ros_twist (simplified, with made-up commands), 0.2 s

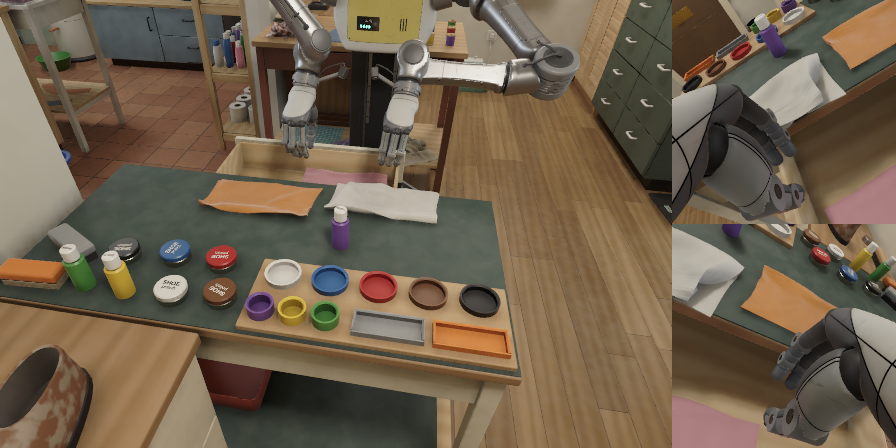R 559 -153 840, -3 7 -100, 97 -25 -4, 28, tips 15 29 134, 25 73 135, 6 73 135, -11 73 132. L 567 49 840, 4 -11 -99, -100 3 -4, 28, tips 15 -28 134, 25 -73 135, 6 -73 135, -11 -73 132. Base. Camera 1506 62 1376, -77 -11 -63, -15 99 0

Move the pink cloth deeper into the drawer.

right_twist: {linear: {x: -0.053, y: -0.047, z: -0.052}, angular: {x: 0.01, y: -0.10, z: 0.50}}
right_gripper: {position: 0.028}
right_thumb: {thumb_x: 0.000, thumb_y: 0.000, thumb_z: 0.000}
right_index: {index_x: 0.000, index_y: 0.000, index_z: 0.000}
right_middle: {middle_x: 0.000, middle_y: 0.000, middle_z: 0.000}
right_ring: {ring_x: 0.000, ring_y: 0.000, ring_z: 0.000}
left_twist: {linear: {x: -0.057, y: -0.056, z: -0.052}, angular: {x: 0.09, y: 0.09, z: -0.01}}
left_gripper: {position: 0.028}
left_thumb: {thumb_x: 0.000, thumb_y: 0.000, thumb_z: 0.000}
left_index: {index_x: 0.000, index_y: 0.000, index_z: 0.000}
left_middle: {middle_x: 0.000, middle_y: 0.000, middle_z: 0.000}
left_ring: {ring_x: 0.000, ring_y: 0.000, ring_z: 0.000}
cmd_vel: {linear: {x: 0.000, y: 0.000}, angular: {z: 0.00}}
